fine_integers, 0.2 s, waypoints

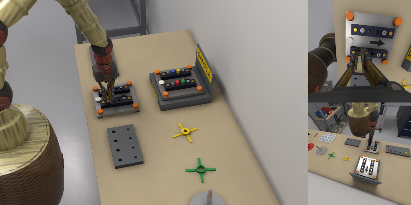R 418 262 62, 1 0 -100, 99 14 1, 9. Base. Camera 308 -1055 1298, 17 70 -69, 97 -23 0
41847,26225,6216,20507,23722,55,876,0,0,0

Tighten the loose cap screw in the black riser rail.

41869,26246,6241,26190,17379,92,0,2,-6,-3
